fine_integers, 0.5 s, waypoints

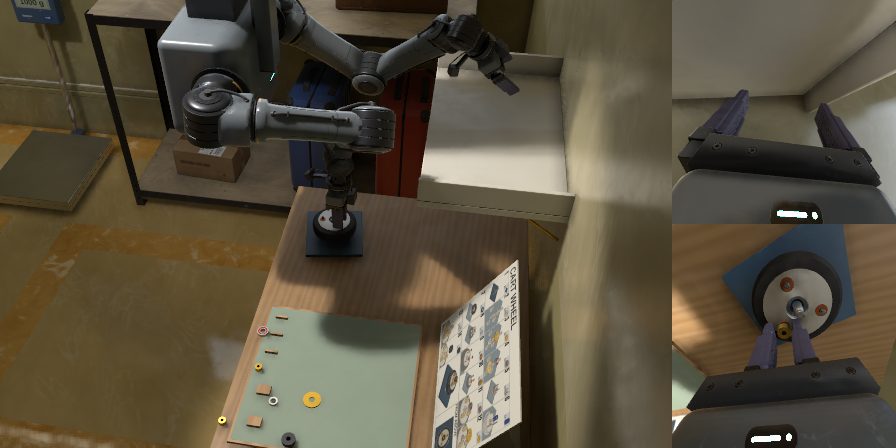R 257 29 88, 0 0 -100, 11 99 0, 25. L 662 243 462, 59 38 -71, -22 92 31, 94. Base. Camera 529 -1406 1459, -14 71 -69, 98 18 -2
25681,2930,8761,1695,31352,27,2459,66239,24320,46211,-1321,24128,4887,9400,0,0,0

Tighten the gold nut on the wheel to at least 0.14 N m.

25662,2921,8802,1710,31356,26,0,66249,24349,46220,-1318,24129,4895,9400,-3,10,0
